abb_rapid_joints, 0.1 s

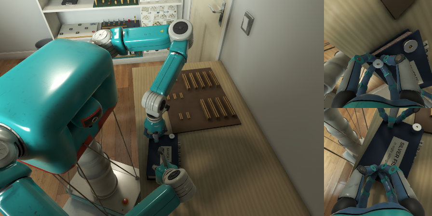R joints 63 32 -56 85 105 -84 59, 405 -41 820, -45 47 -76, 88 9 -46, 4, tips 0 -9 124, 9 0 123, 0 9 123, -9 0 123. L joints 98 41 -98 123 88 -65 -51, 330 98 817, -1 0 -100, 88 48 -1, 19, tips 0 17 122, 16 0 122, 0 -16 122, -16 0 122. Torso joints 365. Base. Camera 526 -369 1549, -22 64 -74, 94 33 0
T_ROB_R: MoveAbsJ [62.9,32.1,-56.3,84.7,105.1,-84.2,59.3], vmax, fine, tool0;
T_ROB_R: g_MoveTo 4.3;
T_ROB_R: Set_thumb [0.0,-9.2,123.7];
T_ROB_R: Set_index [9.2,0.0,123.3];
T_ROB_R: Set_middle [0.0,8.6,123.2];
T_ROB_R: Set_ring [-8.8,0.0,122.9];
T_ROB_L: MoveAbsJ [98.3,41.0,-98.5,122.9,88.0,-65.2,-50.9], vmax, fine, tool0;
T_ROB_L: g_MoveTo 19.1;
T_ROB_L: Set_thumb [0.0,16.7,121.5];
T_ROB_L: Set_index [16.1,0.0,122.2];
T_ROB_L: Set_middle [0.0,-15.8,122.2];
T_ROB_L: Set_ring [-16.2,0.0,122.1];
Set_torso [365.1];
Set_base [0.0,0.0,0.0];

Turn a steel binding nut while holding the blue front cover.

T_ROB_R: MoveAbsJ [62.7,32.0,-56.4,84.6,105.0,-84.3,59.2], vmax, fine, tool0;
T_ROB_R: g_MoveTo 8.0;
T_ROB_R: Set_thumb [0.0,-8.9,123.5];
T_ROB_R: Set_index [8.7,0.0,123.0];
T_ROB_R: Set_middle [0.0,12.3,124.5];
T_ROB_R: Set_ring [-9.7,0.0,123.2];
T_ROB_L: MoveAbsJ [98.2,41.1,-98.5,122.8,87.8,-65.0,-51.7], vmax, fine, tool0;
T_ROB_L: g_MoveTo 3.9;
T_ROB_L: Set_thumb [0.0,4.7,114.8];
T_ROB_L: Set_index [-2.9,2.0,111.2];
T_ROB_L: Set_middle [-1.0,1.2,113.2];
T_ROB_L: Set_ring [1.8,2.0,112.3];
Set_base [-0.1,0.1,0.0];
